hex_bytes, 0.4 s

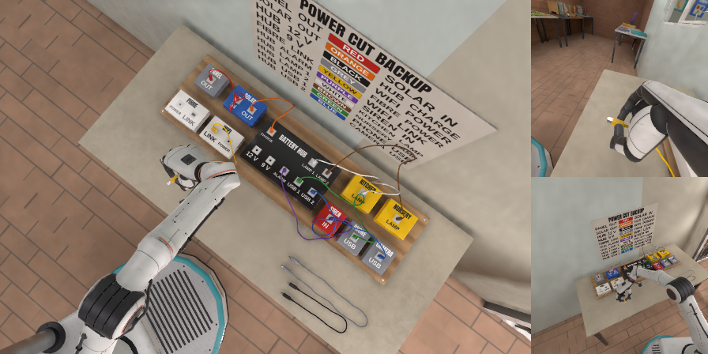R -302 1216 177, -31 93 -21, -66 -5 75, 0, tips 25 52 154, 26 80 156, 9 63 90, -14 60 80, -31 60 72. Base. Camera 1277, 0 99 15, 100 0 0

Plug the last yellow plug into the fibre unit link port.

84180174B800800800FFE800800800800800800800800800800800800800800800800800800
